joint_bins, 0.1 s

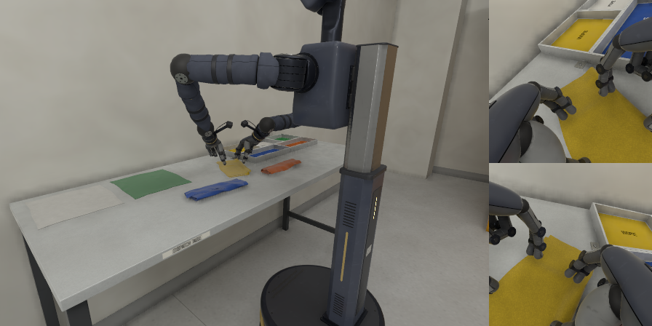R joints 51 19 -91 109 7 -89 119, 461 34 848, 16 31 -94, 93 -37 3, 58, tips 15 10 124, 23 83 126, 7 84 126, -10 40 66, -21 39 60. L joints 96 36 -141 98 34 1 84, 504 108 847, -18 -29 -94, -79 61 -4, 58, tips 15 -11 124, 24 -83 125, 7 -84 125, -10 -40 66, -21 -39 60. Torso joints 736. Base. Camera -443 955 1211, 66 -69 -29, -72 -69 0

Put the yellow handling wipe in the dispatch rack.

127 127 127 125 127 130 128 155 128 128 128 128 128 128 128 128 128 128 128 128 128 128 128 124 129 131 127 127 126 127 154 128 128 128 128 128 128 128 128 128 128 128 128 128 128 128 128 128 128 128
